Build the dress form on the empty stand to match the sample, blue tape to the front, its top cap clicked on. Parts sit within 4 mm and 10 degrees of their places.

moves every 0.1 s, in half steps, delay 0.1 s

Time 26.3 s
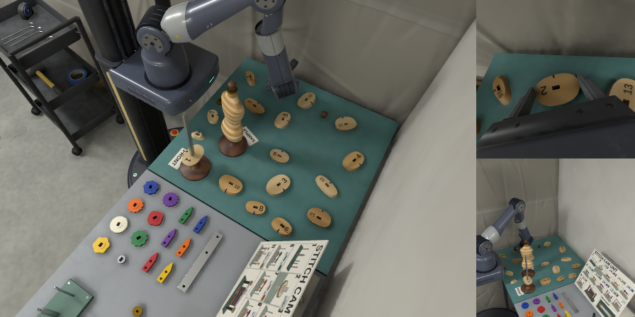C558 R544745490511571570599501484085e518622453

R493434489501494498500
R490420484501490498500
R489428483500490500500
R489448485500492500500
R494472492
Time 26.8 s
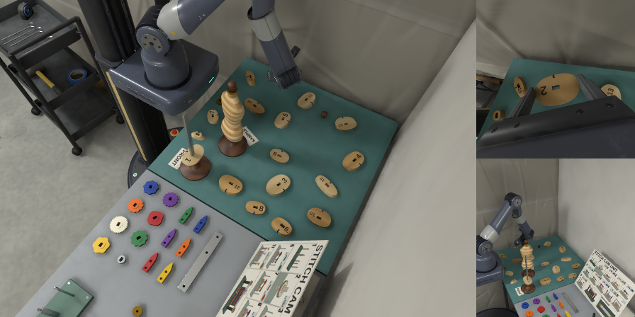C558 R542728486506571570600500491085e508608452

hold
hold
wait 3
R497498497
hold
hold
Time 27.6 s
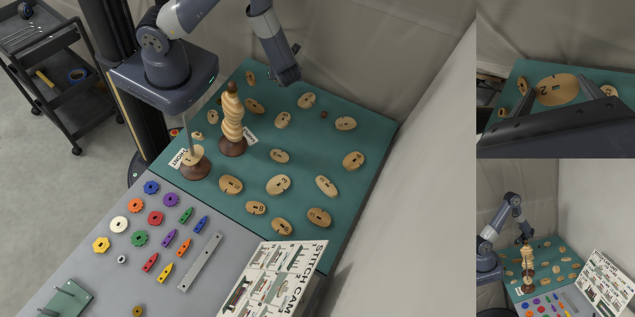C558 R542727486506571571600500491085e507608452

hold
R495480493502496501500
R489458485502490501500
R479432469501482498500
R469414456501474498500
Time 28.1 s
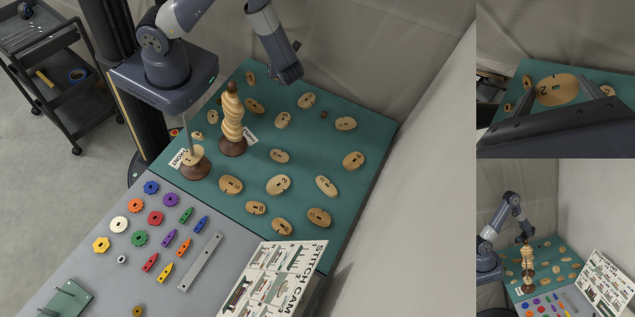C558 R540719482501570571600500499085e502603451

R461404444500468500500
R456402437497466500500
R453400434497466500500
R451402435497464500500
R447404432496464499500
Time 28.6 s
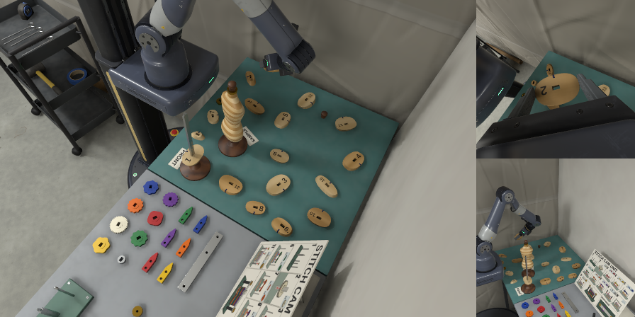C558 R529693466480572567596499529085e486591450

R443406431496464499500
R436410430494464498500
R430418428491466498500
R423430424491468498500
R415442421493470496500
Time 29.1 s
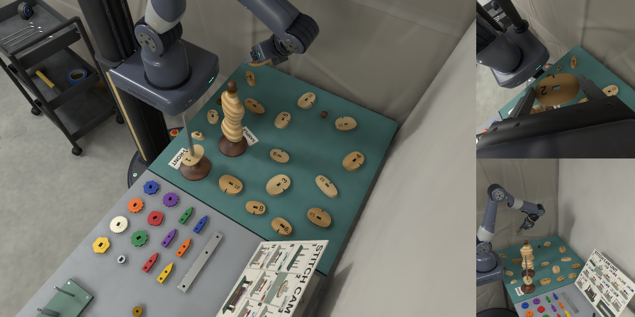C558 R512670446464577553582500557085e470583452

R409460418495474496500
R405474414495476496500
R406488413496478499500
R407496411497478500500
R407504408502478504500
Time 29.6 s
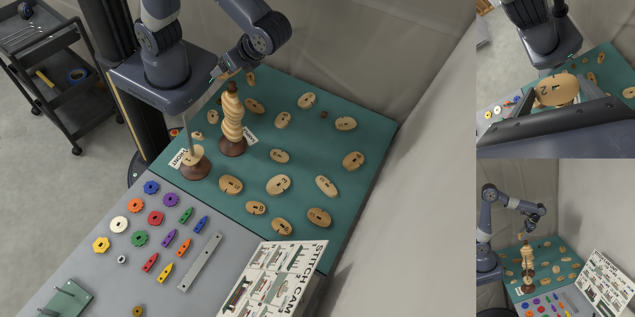C558 R485664421456580541568500574085e459580452

R410510411505478507500
R416516413507478511500
R425520421508480512500
R444524439507484511500
R461528459505488510500
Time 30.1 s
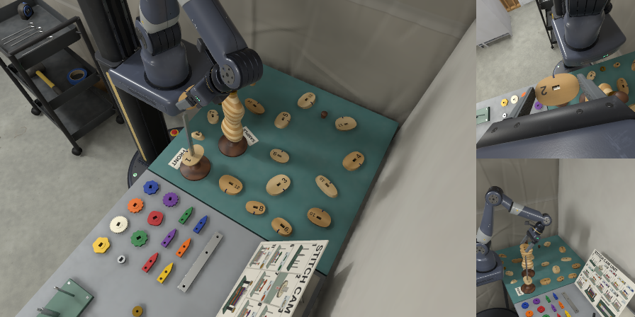C558 R467668402443573538556500583085e460583440

R478524476503492505500
R491518489
R495512496500498500500
R497510500
hold
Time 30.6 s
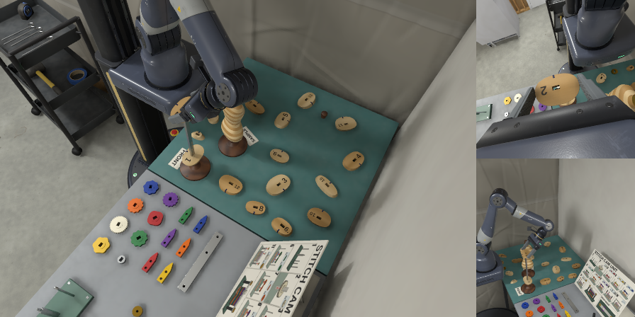C558 R464673399440571537552500585085e461585436

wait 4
R499500502
hold
hold
R497504500
R496510502
R496516502
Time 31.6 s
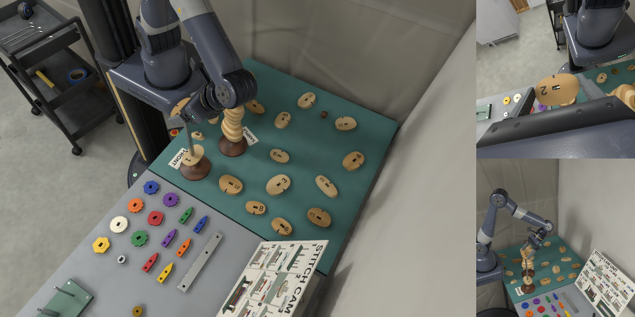C558 R463675399440571537552500585085e462585436

R497518500
R498518499
R500516500
hold
hold
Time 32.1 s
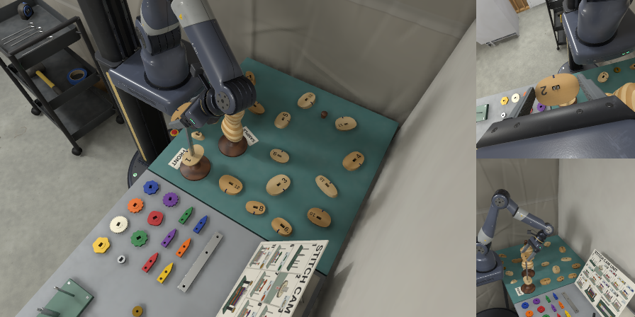C558 R463679399440571537552500585085e463587434

hold
R498522499
R498548499
R499572502
R499588502
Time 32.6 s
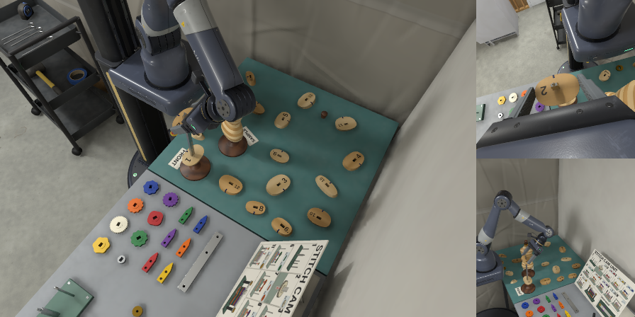C558 R463688399440571537553500585085e466590429

R500594500
R500596500
R499596502
R499594502
R499580502
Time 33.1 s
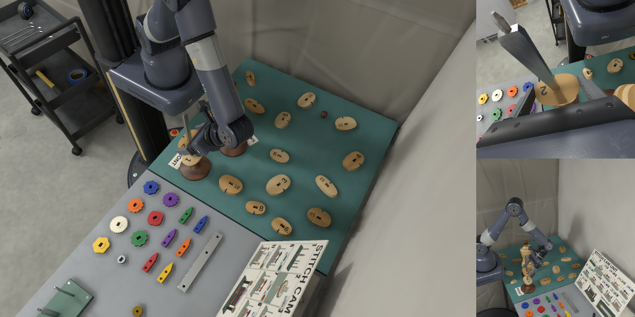C558 R463714399440570538553500585085e474602416

R502564501
R502542501
R499526502
R499514502
R497508503500500500514
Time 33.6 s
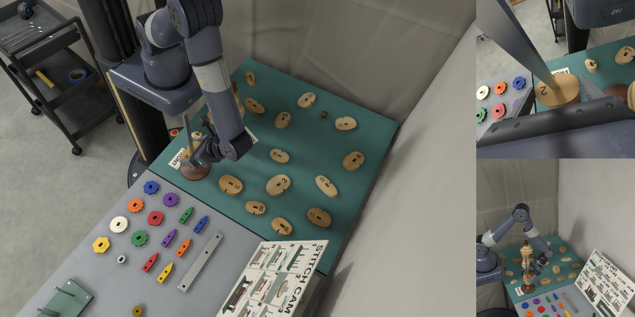C558 R463726399440571537552500585085e478609410

hold
R499500502
hold
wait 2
R514486493
R534472484500496500500
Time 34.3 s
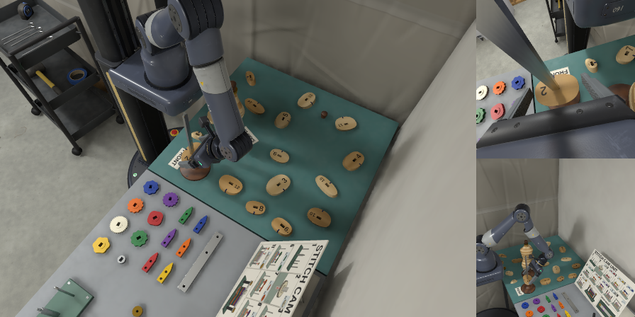C558 R464726399440571537552500585099e478609410

R563464472500482500500
R589466466500468500476
R608482465500454500500
R614498468498442499500
R615514472498436499500
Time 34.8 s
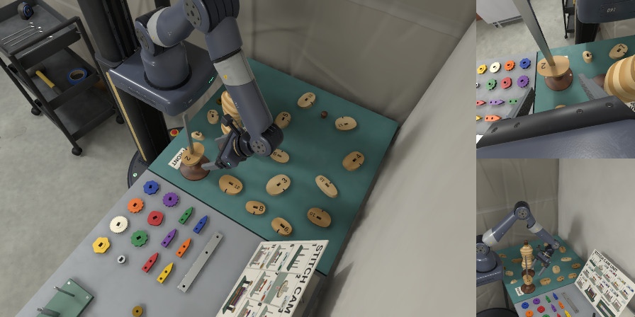C558 R486719390432571519527500596081e492612419

R614522473500434500500
R612530476500434500500
R612534476500434500500
R610542478500434500500
R601546480498440499500
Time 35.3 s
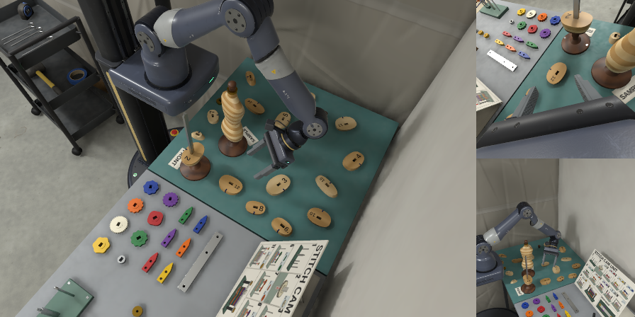C558 R517726384433570476466499594075e509624428

R577546486498454499500
R548542493501470498500
R524532497501484498500
R510520498
R501512498498498499500
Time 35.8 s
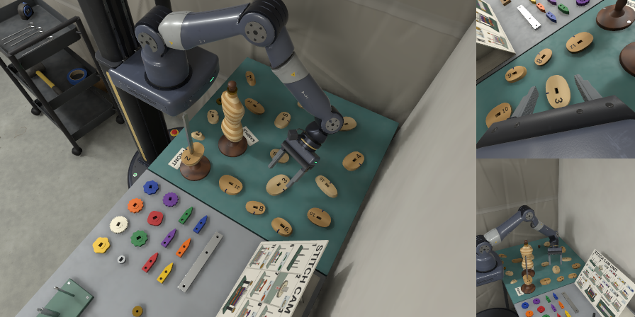C558 R533737381444571457439499579075e516633432

R498508499
hold
hold
hold
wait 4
R492518494
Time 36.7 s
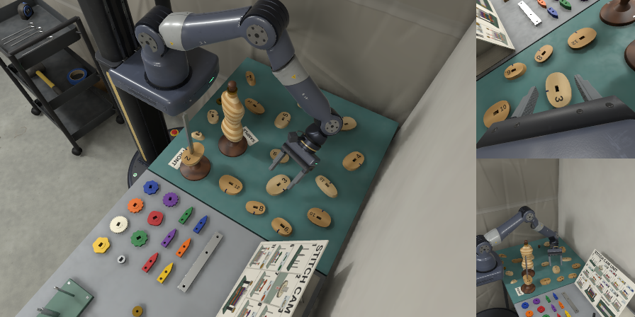C558 R533738381444571456439500579075e516633432

R488538490
R490538494500502500500
R494524498
R498514499
R498508499
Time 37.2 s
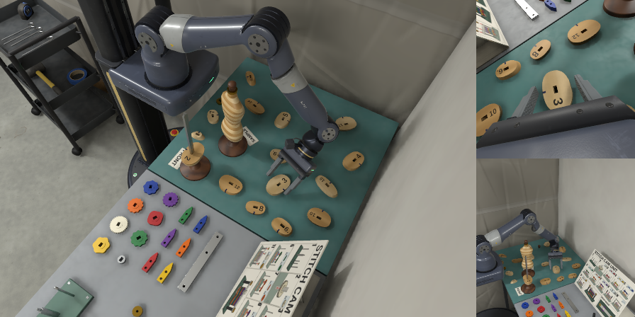C558 R532746380444571457439500580075e517639429

hold
R497500500
R497500500500500500479
hold
hold
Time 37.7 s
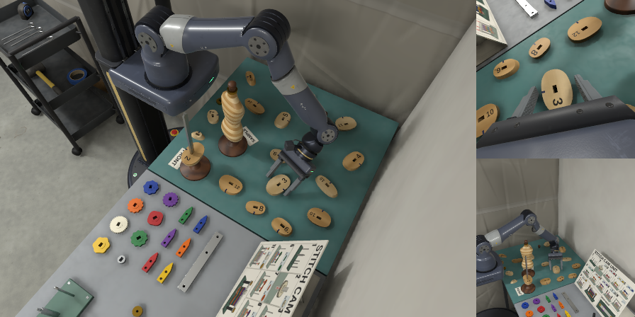C558 R532747379444570457439500580067e518640429

hold
hold
hold
R499494502500500500495
R497478500
R494458500500502500500
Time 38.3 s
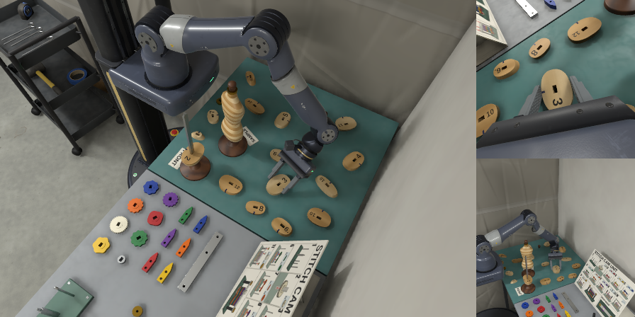C558 R531744380444570457439500580058e517638430

R487436502500512500500
R482422503500520500500
R481430504500522500500
R484450507499518502500
R490474505500510503500
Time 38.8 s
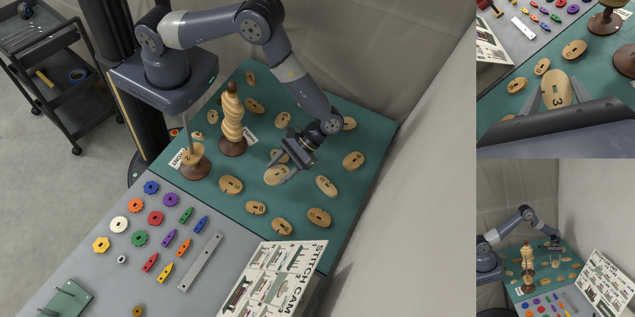C558 R528729381438570465452500587058e512627430

hold
R497498500500502500500
hold
R497496500
R492482504500508500500
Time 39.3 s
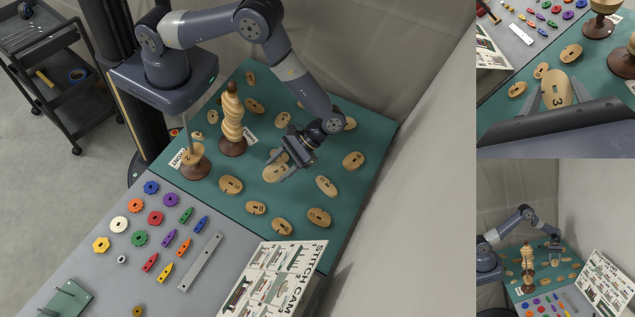C558 R528728381437570467454500589058e512627430

R485466508499520502500
R473454514497538503500
R460450519499554504500
R449450520500562503500
R445450519500566503500
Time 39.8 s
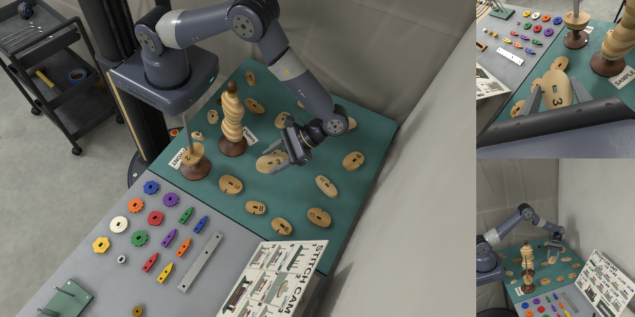C558 R520716385427568492490500599058e507623425

R441450521502566501500
R437450522500566500500
R432452521500566500500
R436452520500566497500
R442450519500566497500
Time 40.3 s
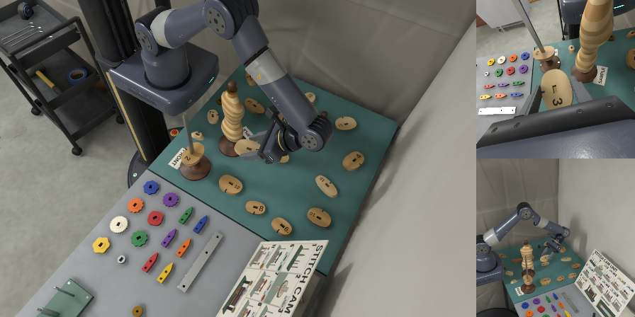C558 R502702390440569539555500584058e492613418

R446448520500566497500
R452446520498566499500
R458442519498566499500
R462438517498566499500
R463438516498564499500
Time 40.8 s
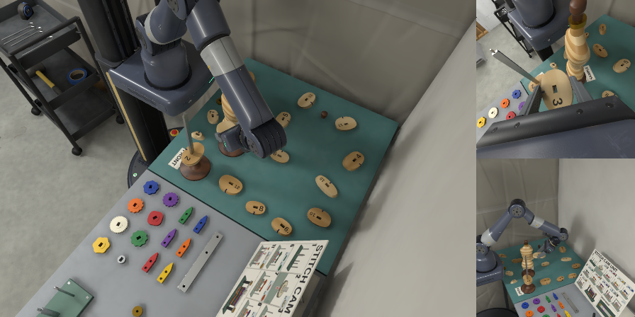C558 R491688395471571564591500541058e472600417

R463436510497564500500
R461432503497566500500
R454434498497564500500
R449438499497564500500
R440456506500562500500
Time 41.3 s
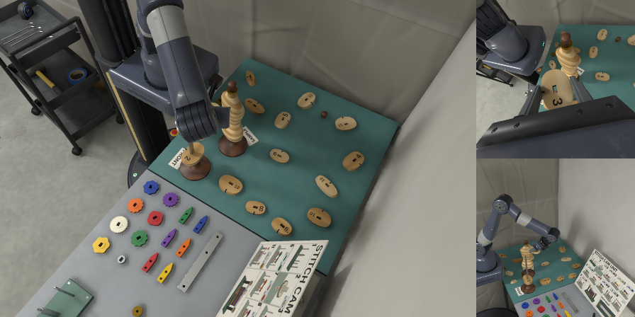C558 R480671396513573567598500481058e452588427

R434478513503556500500
R444502513504544498500
R461518512504530498500
R478524508503514500500
R489520504500506500500
